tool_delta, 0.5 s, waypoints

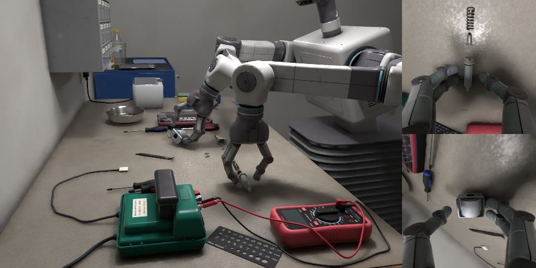R -57 336 979, -53 84 11, 63 48 -61, 62, tips 0 -40 146, 12 39 146, -12 39 146. L 116 355 710, 0 100 1, 99 0 13, 37, tips 0 27 145, 12 -27 147, -12 -27 147. Camera 381, 1 33 94, 100 -2 0

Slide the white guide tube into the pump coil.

R500500510500500500501t500500500i500500500m500500500 L501501511500500500493t500497500i500503500m500504500
